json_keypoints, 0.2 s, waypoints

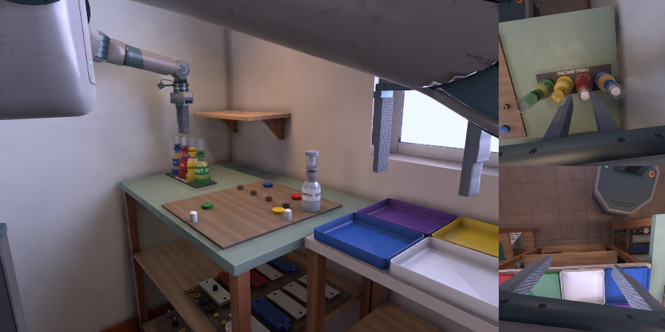R 541 -323 252, 0 0 -100, 0 100 0, 128. L 463 756 215, 0 0 -100, -21 98 0, 37. Base. Camera 133 -619 374, 41 88 -23, 90 -43 -3
{"right": {"points": [541.6, -323.3, 372.0, 541.3, -397.4, 252.0, 541.3, -249.4, 251.9]}, "left": {"points": [462.9, 756.4, 335.0, 456.6, 784.5, 215.0, 468.9, 728.4, 215.0]}, "base": [0.0, 0.0, 0.000]}

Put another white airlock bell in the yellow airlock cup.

{"right": {"points": [540.9, -324.0, 372.1, 540.8, -397.9, 252.0, 540.8, -249.9, 252.2]}, "left": {"points": [452.3, 708.3, 343.5, 446.2, 736.5, 223.5, 458.5, 680.4, 223.5]}}
